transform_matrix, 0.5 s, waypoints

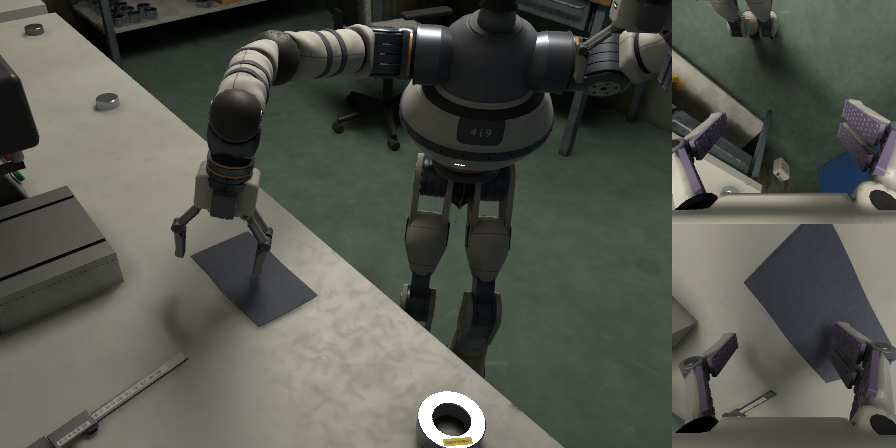R 546 -410 47, 9 -18 -98, -13 97 -19, 104. L 259 180 234, 0 0 -100, 0 100 0, 120. Camera 1208 -150 642, -79 -10 -61, -13 99 1
right matrix: -0.988 -0.129 0.090 0.546 -0.143 0.974 -0.177 -0.410 -0.065 -0.188 -0.980 0.047; gripper: 0.104
left matrix: -1.000 -0.001 0.001 0.259 -0.001 1.000 -0.001 0.180 -0.001 -0.001 -1.000 0.234; gripper: 0.120

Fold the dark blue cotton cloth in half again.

right matrix: -0.877 0.481 0.006 0.536 0.480 0.875 -0.061 -0.381 -0.035 -0.051 -0.998 0.033
